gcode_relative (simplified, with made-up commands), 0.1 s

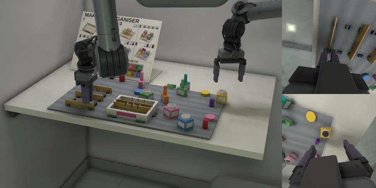R 258 -296 126, 0 0 -100, 0 -100 0, 94. L 255 278 54, 0 0 -100, 89 -46 0, 16. Base. Camera -1319 312 767, 90 -14 -40, -14 -99 3

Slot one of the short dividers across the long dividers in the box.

T2 G91 G1 X-0.4 Y-0.6 Z-5.2
